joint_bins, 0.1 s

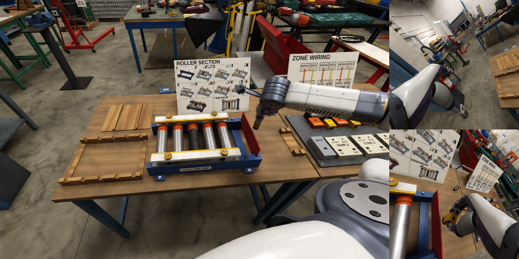R joints 61 90 -71 121 47 -81 93, 444 -493 190, 0 0 -100, 58 -82 0, 21, tips 16 28 124, 23 65 125, 6 64 125, -10 43 56, -22 42 50. L joints 115 97 -74 129 80 -71 34, 441 395 485, 42 0 -91, -91 0 -42, 96, tips 15 12 123, 21 -106 124, 4 -106 125, -13 -107 122, -28 -104 102. Torso joints 791. Base. Camera 121 -37 653, 61 -31 -72, -45 -89 0

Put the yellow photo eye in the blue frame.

126 133 127 137 127 136 122 18 128 128 128 128 128 128 128 128 128 128 128 128 128 128 128 128 128 128 128 128 128 128 255 128 128 128 128 128 128 128 128 128 128 128 128 128 128 128 128 128 128 128
